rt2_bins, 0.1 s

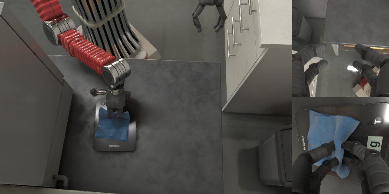R 654 -348 47, 17 -33 -93, -72 60 -35, 0, tips 18 -10 146, 18 6 145, -18 8 147, -18 -8 146. L 650 141 150, 44 -40 -81, -67 -74 0, 50, tips 18 33 147, 18 -33 147, -18 -33 147, -18 33 147. Camera 990 -412 1040, -29 19 -94, 65 76 -5

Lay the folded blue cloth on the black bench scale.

0 128 128 128 128 128 128 255 128 128 128 128 128 128 128 128 128 128 128 128 128 128 128 128 128 128 154 128 128 128 128 128 128 128 128 128 128 128 128
